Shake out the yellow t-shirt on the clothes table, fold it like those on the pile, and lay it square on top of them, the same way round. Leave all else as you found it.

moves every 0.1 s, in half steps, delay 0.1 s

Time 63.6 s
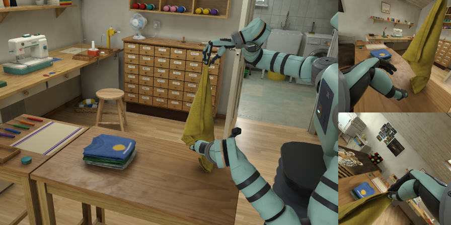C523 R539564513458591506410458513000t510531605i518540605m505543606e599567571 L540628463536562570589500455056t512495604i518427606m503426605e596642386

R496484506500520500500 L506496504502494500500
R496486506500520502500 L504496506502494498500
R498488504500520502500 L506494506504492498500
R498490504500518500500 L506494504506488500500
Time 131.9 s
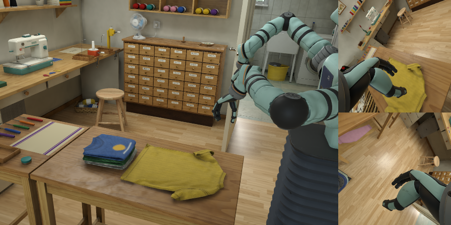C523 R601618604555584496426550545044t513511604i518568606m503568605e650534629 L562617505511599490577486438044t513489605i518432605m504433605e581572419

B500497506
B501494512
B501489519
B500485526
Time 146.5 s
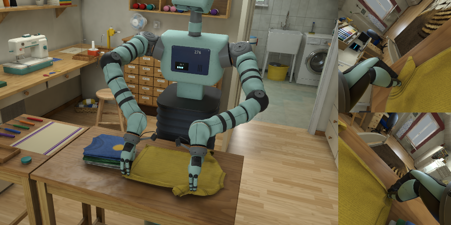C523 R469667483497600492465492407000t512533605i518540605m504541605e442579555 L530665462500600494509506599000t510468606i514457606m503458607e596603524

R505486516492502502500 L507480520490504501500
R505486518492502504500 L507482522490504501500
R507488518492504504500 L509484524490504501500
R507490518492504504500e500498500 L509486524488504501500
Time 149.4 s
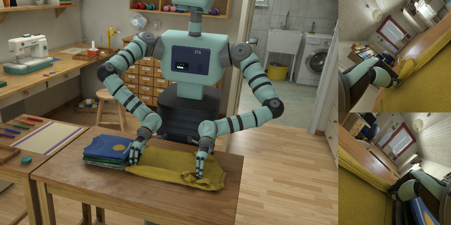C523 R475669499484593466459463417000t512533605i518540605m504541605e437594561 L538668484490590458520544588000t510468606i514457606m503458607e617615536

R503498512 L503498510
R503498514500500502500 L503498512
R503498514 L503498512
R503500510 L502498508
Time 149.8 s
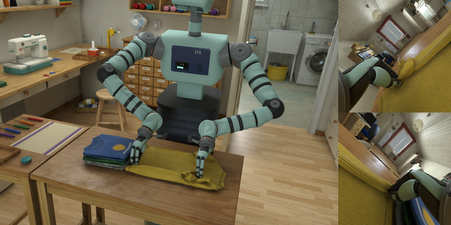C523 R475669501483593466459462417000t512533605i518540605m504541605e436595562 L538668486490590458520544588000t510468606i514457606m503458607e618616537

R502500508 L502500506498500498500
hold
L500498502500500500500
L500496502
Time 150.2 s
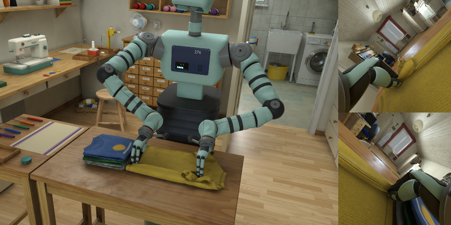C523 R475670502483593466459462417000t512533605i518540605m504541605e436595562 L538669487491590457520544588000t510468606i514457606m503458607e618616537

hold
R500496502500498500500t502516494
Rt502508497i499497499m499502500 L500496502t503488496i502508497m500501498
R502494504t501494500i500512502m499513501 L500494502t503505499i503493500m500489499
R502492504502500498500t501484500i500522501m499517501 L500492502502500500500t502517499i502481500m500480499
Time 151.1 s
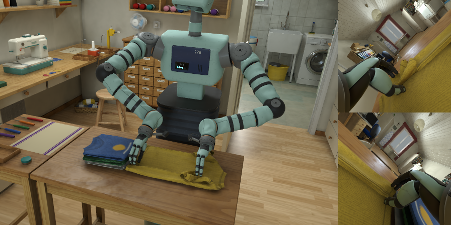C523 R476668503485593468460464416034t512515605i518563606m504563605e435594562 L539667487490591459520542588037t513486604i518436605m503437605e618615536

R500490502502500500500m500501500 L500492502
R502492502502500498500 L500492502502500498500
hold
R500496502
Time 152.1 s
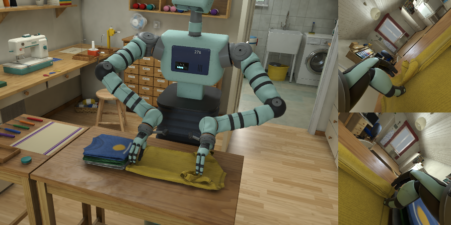C523 R476666503486594470460467415036t512515605i518564606m504563605e434590562 L539665487491592461520540589038t513486604i518435605m503436605e619612535

R504454508508498496500e486462499 L503454510512504497500
R505454512510496495500e484460501 L505450514516504497500
R505458518512496495500e486462503 L509450518516506495500
R507470524512496495500e488472503 L509460526516510495500
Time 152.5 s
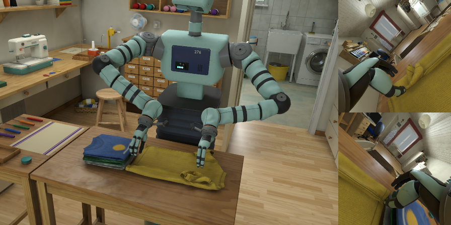C523 R477657505489597476461474412036t512515605i518564606m504563605e431582562 L540656490492595471524530592038t513486604i518435605m503436605e623605533

R508482532512494497500 L510470533514514495500
R510490541512494497500 L514476537514516493500
R514490547512494495500 L518478541514516493500
R517492557512494495500 L519480549514514495500
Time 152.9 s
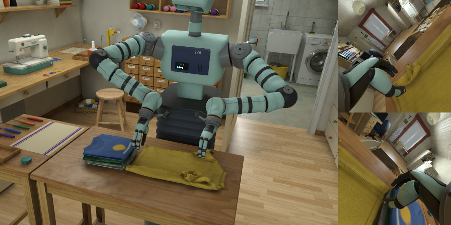C523 R479653513494599485464484408036t512515605i518564606m504563605e428579564 L543650497494598482535519592038t513486604i518435605m503436605e628598532

R521494565512494497500e492492506 L521482555514514495500
R520494569512494497500e494490504 L523486559514516493500
R520496573512494495500e498496504 L525488561512516493500
R520496569512496497500 L525492555512512495500
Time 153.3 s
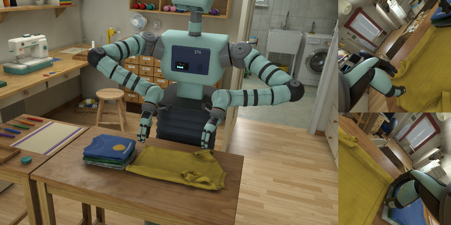C523 R483652528497600493468493405036t512515605i518564606m504563605e426578565 L547647510497600493546508588038t513486604i518435605m503436605e634592534

R519496559510496497500 L521496549510510497500
R514498545 L514498537508508496500
R508498530504498498500 L509498526
R503498516 L505498514502502498500
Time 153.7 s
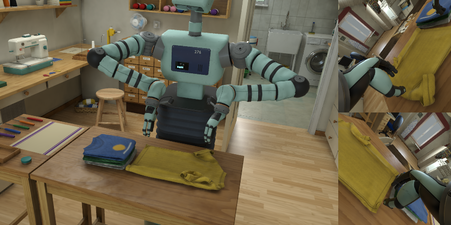C523 R487652539500600499471499404036t512515605i518564606m504563605e426579566 L552646519499600499552501585038t513486604i518435605m503436605e638590537

R502498506
hold
R500498502
hold
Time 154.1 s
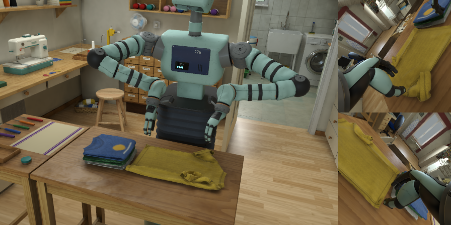C523 R487652540500600500471500404036t512515605i518564606m504563605e426579566 L552646520500600500553500585038t513486604i518435605m503436605e638589537

hold
L498496502
R498498502
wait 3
L496498494
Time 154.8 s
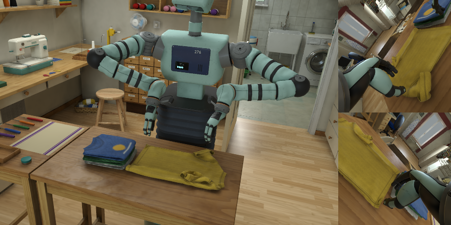C523 R487653540500600500471500404036t512515605i518564606m504563605e426579566 L552646520500600500553500585038t513486604i518435605m503436605e638589537

L491498484500502500500
L485496473500504500500e487488485
L480498461500506500500e483490483
L475500451500508500500
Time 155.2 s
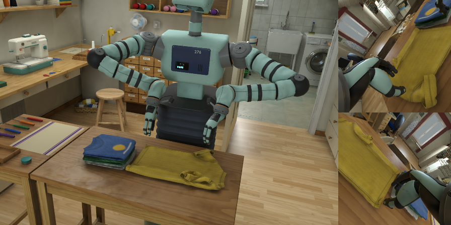C523 R487653540500600500471500404036t512515605i518564606m504563605e426579566 L549646514500600500555500583038t513486604i518435605m503436605e635588534

L469502442500510502500
L467504440498510502500
L467506440498510500500
L467508442500510500500
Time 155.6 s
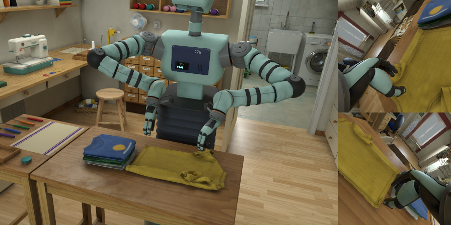C523 R487653540500600500471500404036t512515605i518564606m504563605e426579566 L542648500500600501561500579038t513486604i518435605m503436605e629589529

L467510444498512500500
L469514446498512500500
L469516450498510502500
L468518454498510502500
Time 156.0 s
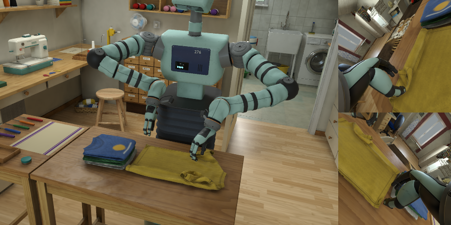C523 R487653540500600500471500404036t512515605i518564606m504563605e426579566 L535652488500600501568500573038t513486604i518435605m503436605e620590525

L470522456498512500500
L472532461498512500500
L474542469498512500500
L483542483498508500500
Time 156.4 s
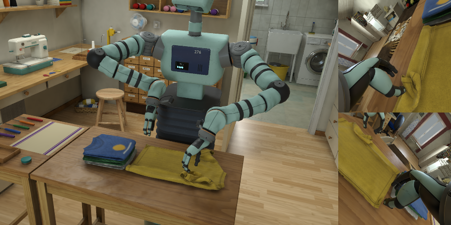C523 R487653540500600500471500404036t512515605i518564606m504563605e426579566 L528659479500600500575500567038t513486604i518435605m503436605e611594523

L492538496
L498528502
L500518504
L500508502
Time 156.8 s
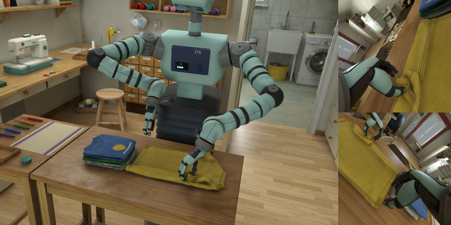C523 R487653540500600500471500404036t512515605i518564606m504563605e426579566 L527666478500600500575500566038t513486604i518435605m503436605e608598524

hold
hold
hold
L502498502t500495500i500504500m500505500
L504498502502500500500
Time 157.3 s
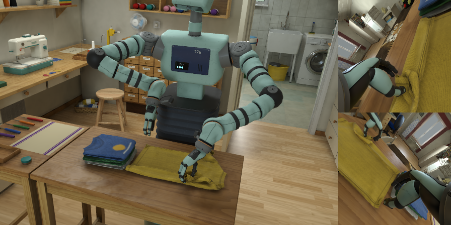C523 R487653540500600500471500404036t512515605i518564606m504563605e426579566 L527667478500600500575500566036t513485604i518436605m503437605e608599524

L504496504i500504500
Lt500497500i500504500m500504500
Lt500497500m500504500
L502498502i500504500m500504500
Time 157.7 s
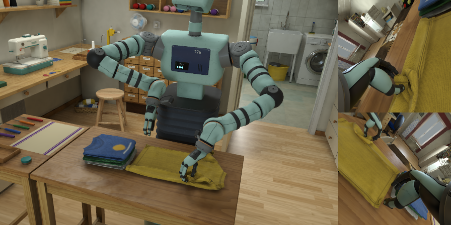C523 R487653540500600500471500404036t512515605i518564606m504563605e426579566 L528667478500600501575500566026t513480604i518441605m503442605e608598524

L502498504t500497500m500505500
L502496504t500497500i500503500m500504500
Li500503500m500505500
Lt500497500i500503500m500505500
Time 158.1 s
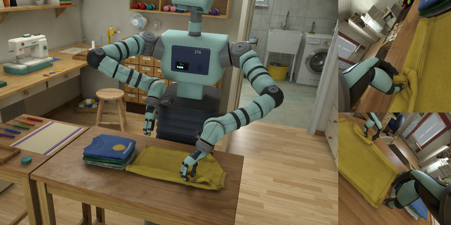C523 R487653540500600500471500404036t512515605i518564606m504563605e426579566 L528667478500600501575500566019t513477604i518445605m503448605e608598524

L502498504t500497500i500503500m500505500
Lt500497500i500504500m500505500e498494498
Lt500496500m500505500
L502496502i500504500m500505500
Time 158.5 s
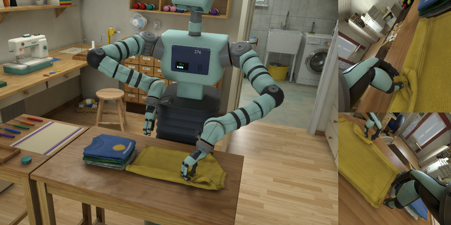C523 R487653540500600500471500404036t512515605i518564606m504563605e426579566 L528667479500600501575500566010t513474604i518449605m503454605e609598524

Lt500496500i500504500m500505500
Lt500496500i500504500m500505500
Lt500496500i500504500m500505500
Lt500496500i500504500m500504500
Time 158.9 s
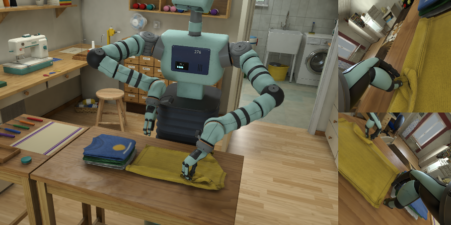C523 R487653540500600500471500404036t512515605i518564606m504563605e426579566 L528667479500600501575500566001t513470604i518453605m503459606e609597524

Lt499496500i500504500
Lt499495500i500505500
Lt500494500i500505500
Lt500492500i500506499
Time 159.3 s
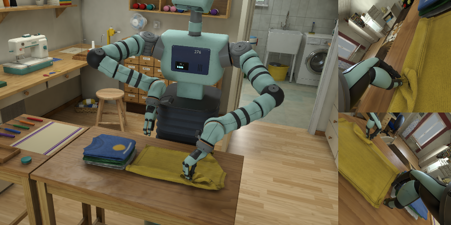C523 R487653540500600500471500404036t512515605i518564606m504563605e426579566 L528667479500600501575500566000t513469606i518457606m503460607e609597524

Lt500493498i499504499m501504498
Lt501486495i498509497m501506497
Lt501479492i498513494m501507495
L502496504t501478492i498514494m501508496
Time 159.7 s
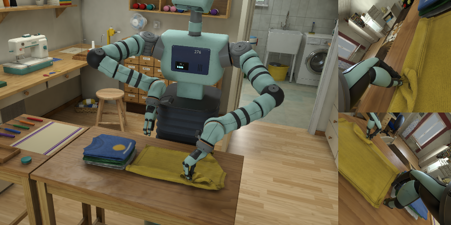C523 R487653540500600500471500404036t512515605i518564606m504563605e426579566 L528667479500600501575500566000t513468606i517458606m503460606e609597524

L502494504498498502500m501507496
L502490504498496502500
L504488504498496502500
L504488506498496502500
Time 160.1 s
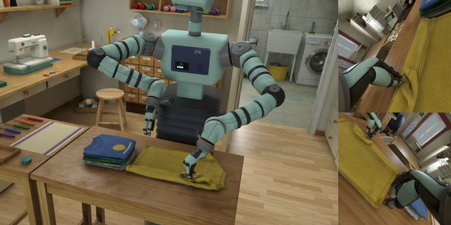C523 R487653540500600500471500404036t512515605i518564606m504563605e426579566 L529665479499600499574501568000t513467606i521459605m502462606e610598524

L504486506496494502500i496511495
L506484506496492502500
L508484506496492504500
L506484508496492504500i499513494
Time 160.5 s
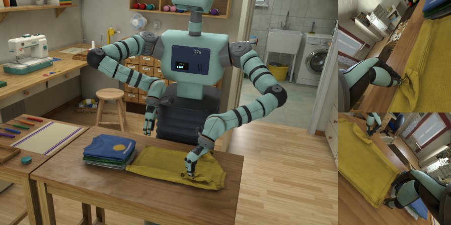C523 R487653540500600500471500404036t512515605i518564606m504563605e426579566 L530663480497600496570505571000t512467606i516458605m502461606e613598525

L507484510496490504500
L507486510496488506500
L507488510494488506500
L507492512494488504500i494510496
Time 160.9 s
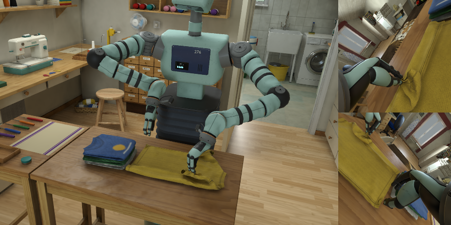C523 R487653540500600500471500404036t512515605i518564606m504563605e426579566 L531660482494600492563510577000t514466606i522460605m502462606e617600527

L507494510494486504500
L507496510494486504500i495511495
L507496512494488504500
L507498512494486504500i498513494
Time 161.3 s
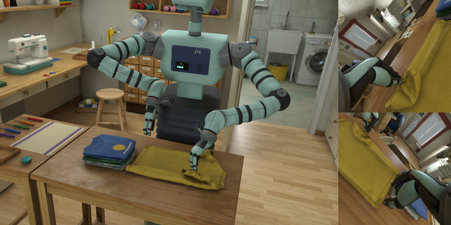C523 R487653540500600500471500404036t512515605i518564606m504563605e426579566 L533660483492599487555515582000t512466606i517458605m502461606e619604530

L505496512494486504500
L505498512494486504500
L507496512494486504500i495512495
L507496512494486502500
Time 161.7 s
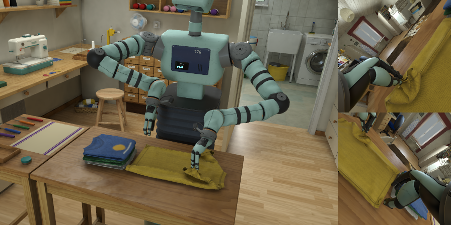C523 R487653540500600500471500404036t512515605i518564606m504563605e426579566 L534659485491598482545520587000t513466606i522460605m502461606e620609534

L505498512494486502500e499516510
L505498512492486504500e499516510
L505498514492486504500
L505498514494488504500
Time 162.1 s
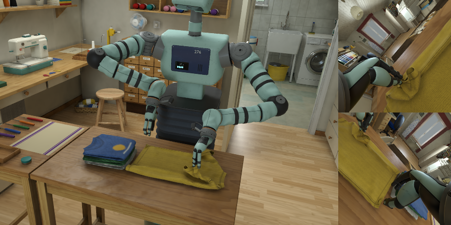C523 R487653540500600500471500404036t512515605i518564606m504563605e426579566 L536659488491597476535526590000t513466606i522460605m502461606e620613536

L507498514494488502500
L507500514492486502500
L505502514492486502500
L505506512494486502500
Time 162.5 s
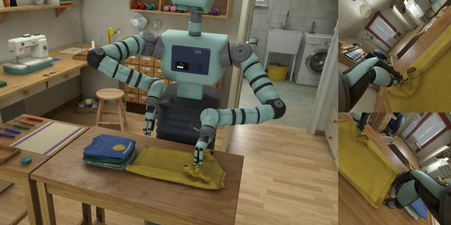C523 R487653540500600500471500404036t512515605i518564606m504563605e426579566 L537660490492595470526531592000t513466606i522460605m502461606e620618540

L505508514494486502500
L505510516492486500500
L505512514492488500500
L505512514494488502500
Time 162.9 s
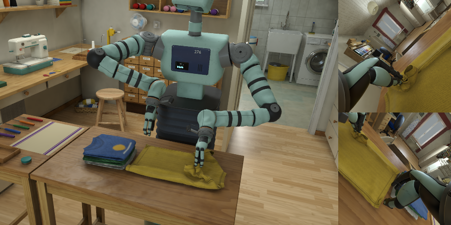C523 R487653540500600500471500404036t512515605i518564606m504563605e426579566 L538663493495593464516536592000t513466606i522460605m502461606e618624545

L503510514494488502500
L503510512494490502500
L503510510494492500500
L504510508496492500500e492510506
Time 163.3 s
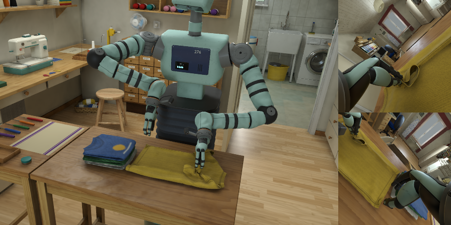C523 R487653540500600500471500404036t512515605i518564606m504563605e426579566 L539666495497592460508540591000t513466606i522460605m502461606e616629549

L504508508496492500500
L502506508496494500500
L502504506498496502500
L502502506498498502500
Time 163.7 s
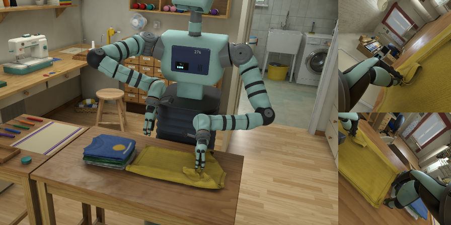C523 R487653540500600500471500404036t512515605i518564606m504563605e426579566 L540668496498591458504542591000t513466606i522460605m502461606e615631550

L502500504498498500500
hold
hold
hold
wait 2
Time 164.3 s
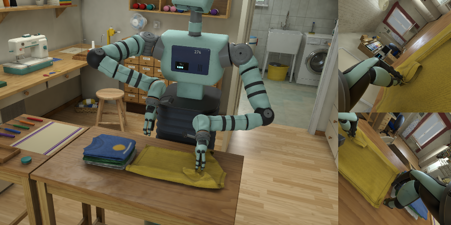C523 R487653540500600500471500404036t512515605i518564606m504563605e426579566 L540668497499590457503543590000t513466606i522460605m502461606e615631551

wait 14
Lt501482493i494508496m502505497
L500494502502500500500t500494497i496500499m501496499
L500492504t500511499i498486501m501482500
L502492504502500500500t501520499i500480500m500481500
L502492504504500500500t501521499i499480499m501485499
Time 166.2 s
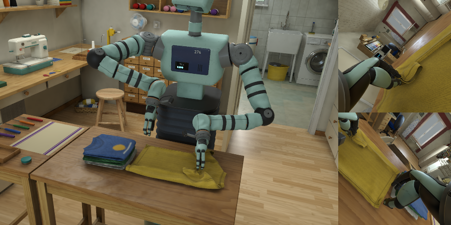C523 R487653540500600500471500404036t512515605i518564606m504563605e426579566 L540667497498591459503541591013t512473605i519448606m503447606e615631551

L500492504504498500500t500512500m501489500
L500490504504498500500i499495500
L500490504504500500500
Lm500499500
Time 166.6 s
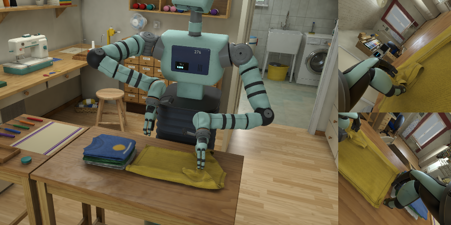C523 R487653540500600500471500404036t512515605i518564606m504563605e426579566 L540666498498592462502538592037t512486605i518436605m504436606e615631551

L502496502502500500500i500501500
L502496502
hold
hold
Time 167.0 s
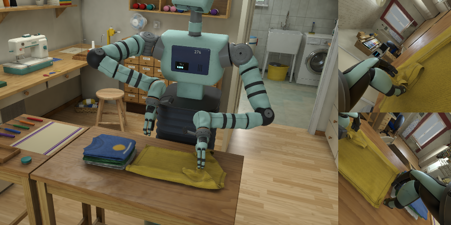C523 R487653540500600500471500404036t512515605i518564606m504563605e426579566 L540666498498593463502537593037t512486605i518436605m504436605e615631551

R502500502 L502490504502500498500
R502502502 L504480506504500498500
R500504504 L505468510508500500500
R502508504 L509460516510498501500e504498498
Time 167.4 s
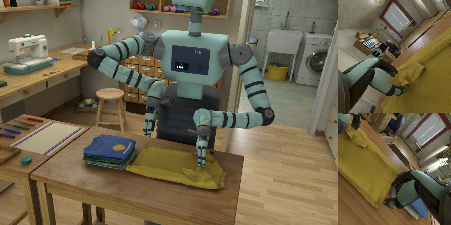C523 R487653541500600500471500404036t512515605i518564606m504563605e426580566 L541662499499594466503534594037t512486605i518436605m504436605e615631551

R502510504 L513460523514498499500e502500502
R502512506 L517466527516498497500
R502514508 L520478537516496499500
R502516506 L524492545516494501500
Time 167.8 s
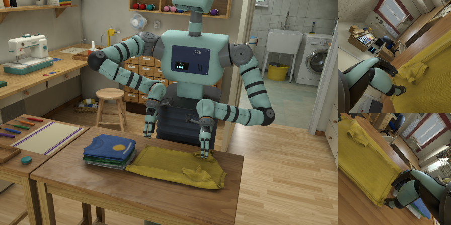C523 R487657541500600500471500404036t512515605i518564606m504563605e426583566 L544656505500597477501523597037t512486605i518436605m504436605e616633554

R502516506 L525498553514494499500e508520538
R502516508 L529502560514494499500e510520543
R502516508 L529504560514492499500e510522547
R502518508 L527506557514492501500
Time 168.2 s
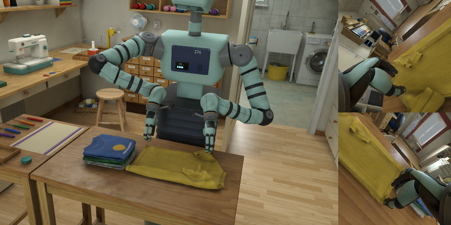C523 R488661543500600500471500404036t512515605i518564606m504563605e427586566 L550656518501599488496512599037t512486605i518436605m504436605e619637564

R500520508 L524508547514494501500
R500522506e506512498 L518512535512494499500
R502522504 L513520523510496499500
R502520504 L507528514508498500500
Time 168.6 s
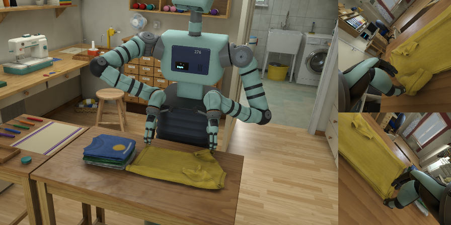C523 R488666544500600500471500404036t512515605i518564606m504563605e428589566 L554660526500600497492503600037t512486605i518436605m504436605e620640572

R500516504 L504526508504498500500
R500510502 L504518504502498500500
L502508502
hold
